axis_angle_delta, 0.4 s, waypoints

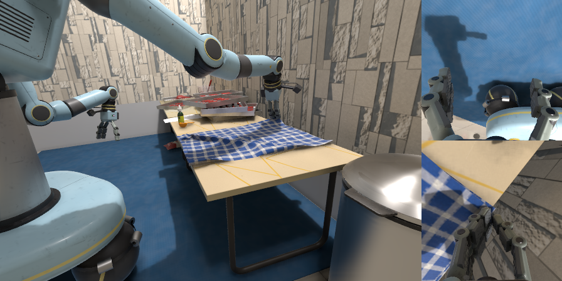R 768 -504 369, 42 0 -91, 91 1 42, 2. L 466 241 282, -24 0 -97, 0 -100 0, 104. Camera -158 -704 582, 82 47 -32, 48 -88 -7

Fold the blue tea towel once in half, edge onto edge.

right position: 0.6 -0.3 0.3; rotation: -0.41 -0.90 -0.13 1.6; gripper: 0.0
left position: 0.0 0.0 0.0
